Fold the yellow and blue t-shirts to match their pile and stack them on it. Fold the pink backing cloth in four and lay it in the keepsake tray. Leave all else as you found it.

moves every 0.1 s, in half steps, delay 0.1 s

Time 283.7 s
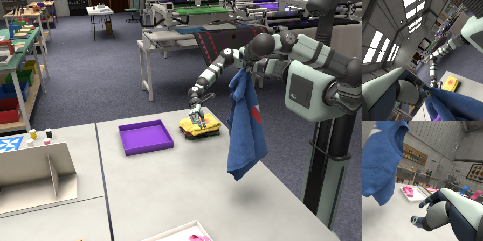C526 R522663571536577447453466419014t513521604i513558606m505536563r492533556e563605663 L558579522495590543509543410000t515468603i514454604m506463553r492464547e630572478

hold
R502498499
hold
hold
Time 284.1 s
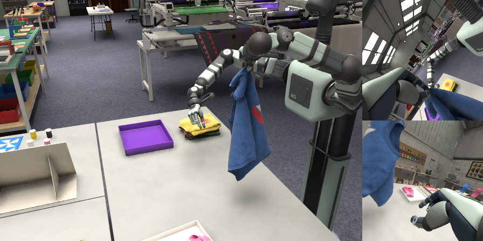C526 R521663571537576447451467419014t513521604i513558606m505536563r492533556e562606662 L558579522498591542506542409000t515468603i514454604m506463553r492464547e628571481

hold
hold
R501500502
hold
L504500501
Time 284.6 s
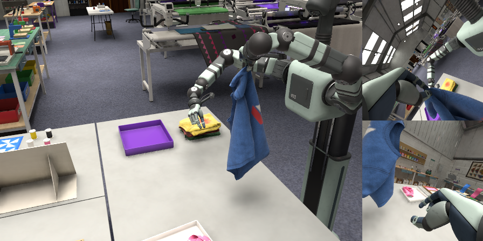C526 R521663571537576447451467419014t513521604i513558606m505536563r492533556e562606661 L558579522498591542506542409000t515468603i514454604m506463553r492464547e628571481

hold
hold
hold
hold
